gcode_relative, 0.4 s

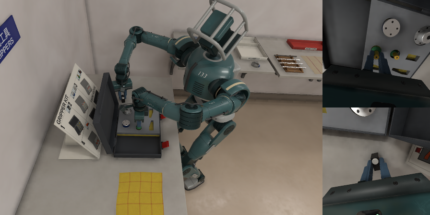R 429 -241 30, 0 0 -100, 100 -9 0, 19. L 432 18 65, 0 0 -100, -42 -91 1, 14. Base. Camera 762 738 999, -38 -60 -71, -89 45 9

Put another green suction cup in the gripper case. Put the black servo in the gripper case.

T1 G91 G1 X0.0 Y0.0 Z0.0 A0.0 B0.0 C0.0 S13.3
T2 G91 G1 X0.2 Y0.0 Z-6.4 A0.0 B0.0 C0.0 S8.9
